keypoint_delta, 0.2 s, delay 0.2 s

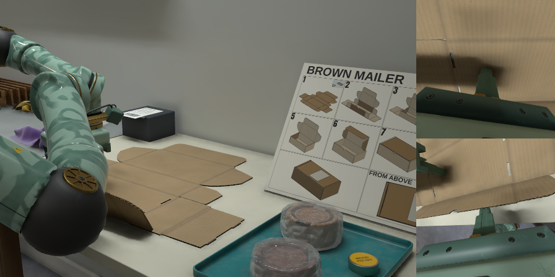R -228 345 843, 1 91 42, 78 26 -57, 0. L -259 401 1040, 1 100 0, 63 0 -78, 0. Base. Camera 1196, 0 28 96, 100 0 0

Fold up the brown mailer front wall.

R528494532500499500500499500 L499508499499501499499501499 B500500500
